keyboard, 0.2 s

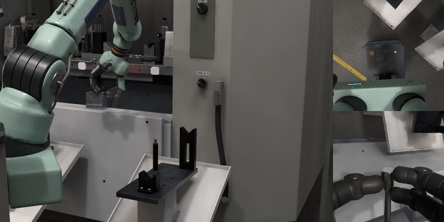R -237 328 1835, -36 89 29, -81 -45 37, 8, tips 0 -18 159, 15 14 160, -15 13 160. L -590 18 1475, 0 100 0, 94 0 34, 152, tips 0 92 177, 15 -91 178, -15 -91 178. Camera 556, 0 21 98, 100 -1 0

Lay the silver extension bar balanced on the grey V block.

R> a15 f3 w29 i2 q2 j1 x8
